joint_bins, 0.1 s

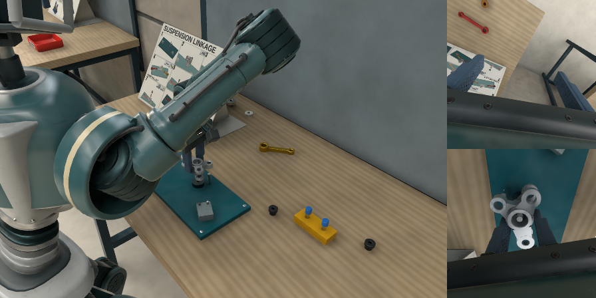R joints 127 24 -135 125 -73 51 171, 346 -113 82, 0 0 -100, -100 0 0, 35. L joints -13 127 29 80 125 -106 9, 394 442 387, 0 0 -100, 0 100 0, 110. Torso joints 390. Base. Camera -222 -638 687, 65 49 -59, 60 -80 -1

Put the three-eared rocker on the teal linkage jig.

127 127 127 128 127 127 129 0 128 128 128 128 128 128 128 255 128 128 128 128
